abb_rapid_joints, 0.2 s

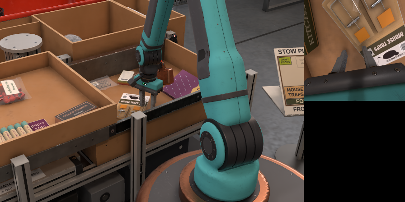R joints 14 28 131 -1 22 58, 608 -134 17, 0 0 -100, 95 32 0, 40. Base. Camera -516 733 891, 67 -53 -52, -61 -80 3
MoveAbsJ [13.7,27.5,130.6,-0.6,21.6,58.0], vmax, fine, tool0;
g_MoveTo 39.9;
Set_base [0.0,0.0,0.0];

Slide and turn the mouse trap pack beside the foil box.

MoveAbsJ [10.8,26.3,133.5,0.1,20.1,48.2], vmax, fine, tool0;
